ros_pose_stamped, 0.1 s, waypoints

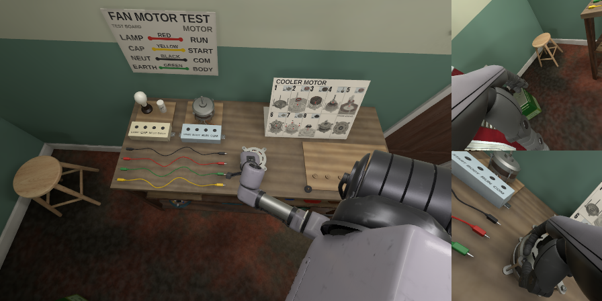R 302 -370 78, -1 0 -100, 50 -86 0, 3, tips 14 32 108, 22 57 110, 5 44 63, -12 42 56, -28 40 51. L 265 414 198, 0 0 -100, -99 -14 0, 96, tips 15 12 123, 26 -105 124, 5 -106 125, -16 -106 122, -40 -102 103. Base. Head -57 65. Camera 193 -51 953, 23 -35 -91, -84 -54 0
right_pose: {position: {x: 0.3022, y: -0.3695, z: 0.0784}, orientation: {x: -0.966, y: -0.260, z: 0.003, w: 0.002}}
right_gripper: {position: 0.0030}
right_thumb: {thumb_x: 0.0140, thumb_y: 0.0323, thumb_z: 0.1079}
right_index: {index_x: 0.0217, index_y: 0.0567, index_z: 0.1096}
right_middle: {middle_x: 0.0050, middle_y: 0.0440, middle_z: 0.0627}
right_ring: {ring_x: -0.0117, ring_y: 0.0419, ring_z: 0.0557}
right_little: {little_x: -0.0277, little_y: 0.0399, little_z: 0.0507}
left_pose: {position: {x: 0.2651, y: 0.4144, z: 0.1975}, orientation: {x: 0.755, y: -0.656, z: -0.001, w: 0.001}}
left_gripper: {position: 0.0960}
left_thumb: {thumb_x: 0.0150, thumb_y: 0.0120, thumb_z: 0.1231}
left_index: {index_x: 0.0259, index_y: -0.1055, index_z: 0.1244}
left_middle: {middle_x: 0.0050, middle_y: -0.1062, middle_z: 0.1253}
left_ring: {ring_x: -0.0161, ring_y: -0.1063, ring_z: 0.1217}
left_little: {little_x: -0.0397, little_y: -0.1020, little_z: 0.1032}
base: {forward: 0.0000, left: 0.0000, turn_left: 0.000}
head: {pan: -0.995, tilt: 1.134}

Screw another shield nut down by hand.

right_pose: {position: {x: 0.3047, y: -0.3697, z: 0.0783}, orientation: {x: -0.819, y: -0.573, z: 0.000, w: 0.003}}
right_gripper: {position: 0.0082}
right_thumb: {thumb_x: 0.0150, thumb_y: 0.0302, thumb_z: 0.1079}
right_index: {index_x: 0.0222, index_y: 0.0619, index_z: 0.1100}
right_middle: {middle_x: 0.0050, middle_y: 0.0437, middle_z: 0.0704}
right_ring: {ring_x: -0.0116, ring_y: 0.0397, ring_z: 0.0634}
right_little: {little_x: -0.0276, little_y: 0.0384, little_z: 0.0560}
left_pose: {position: {x: 0.2654, y: 0.4142, z: 0.1975}, orientation: {x: 0.753, y: -0.657, z: 0.002, w: 0.002}}
left_thumb: {thumb_x: 0.0150, thumb_y: 0.0119, thumb_z: 0.1231}
left_index: {index_x: 0.0259, index_y: -0.1054, index_z: 0.1244}
base: {forward: -0.0001, left: -0.0001, turn_left: 0.000}
